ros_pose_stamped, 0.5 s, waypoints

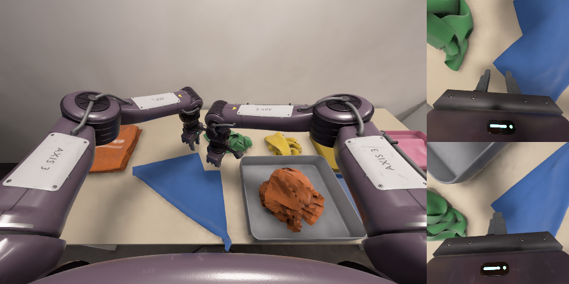R 493 -30 98, 0 0 -100, -87 50 0, 0. L 607 83 92, 3 0 -100, -87 49 -3, 34. Base. Head 0 50. Camera 133 -15 688, 64 1 -77, 0 -100 -1
right_pose: {position: {x: 0.4934, y: -0.0298, z: 0.0975}, orientation: {x: 0.500, y: -0.866, z: 0.000, w: 0.002}}
right_gripper: {position: 0.0000}
left_pose: {position: {x: 0.6067, y: 0.0831, z: 0.0923}, orientation: {x: -0.507, y: 0.862, z: -0.009, w: 0.014}}
left_gripper: {position: 0.0339}
base: {forward: 0.0000, left: 0.0000, turn_left: 0.000}
head: {pan: 0.001, tilt: 0.874}

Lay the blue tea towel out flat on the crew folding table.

right_pose: {position: {x: 0.4936, y: -0.0251, z: 0.0688}, orientation: {x: 0.500, y: -0.866, z: 0.000, w: 0.002}}
left_pose: {position: {x: 0.6094, y: 0.0838, z: 0.0642}, orientation: {x: -0.505, y: 0.863, z: -0.009, w: 0.015}}
base: {forward: 0.0001, left: -0.0004, turn_left: 0.000}
